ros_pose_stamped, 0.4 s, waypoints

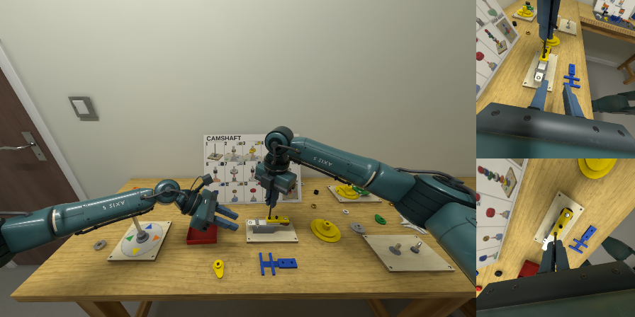R 500 -110 958, -1 1 -100, -73 -69 0, 4. L 457 8 925, 0 -85 -53, -100 0 0, 30. Base. Camera 120 -1 1311, 89 -1 -46, -1 -100 0
right_pose: {position: {x: 0.4998, y: -0.1099, z: 0.9580}, orientation: {x: -0.918, y: 0.396, z: 0.004, w: 0.001}}
right_gripper: {position: 0.0044}
left_pose: {position: {x: 0.4571, y: 0.0083, z: 0.9249}, orientation: {x: 0.618, y: -0.619, z: 0.343, w: 0.342}}
left_gripper: {position: 0.0296}
base: {forward: 0.0000, left: 0.0000, turn_left: 0.000}

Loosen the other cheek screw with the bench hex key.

right_pose: {position: {x: 0.5002, y: -0.1098, z: 0.9560}, orientation: {x: -0.943, y: 0.331, z: 0.005, w: 0.000}}
right_gripper: {position: 0.0004}
left_pose: {position: {x: 0.4572, y: 0.0084, z: 0.9246}, orientation: {x: 0.618, y: -0.619, z: 0.343, w: 0.343}}
base: {forward: -0.0002, left: 0.0000, turn_left: 0.000}
